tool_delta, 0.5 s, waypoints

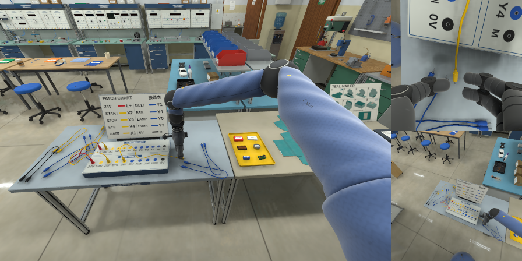R -96 700 666, 0 100 0, -17 0 98, 22, tips 0 -23 159, 15 21 160, -15 21 160. Base. Head -5 38. Camera 756, 0 62 78, 100 0 0

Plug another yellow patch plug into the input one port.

R507497547500500497501i500500500m500501500 B500500500
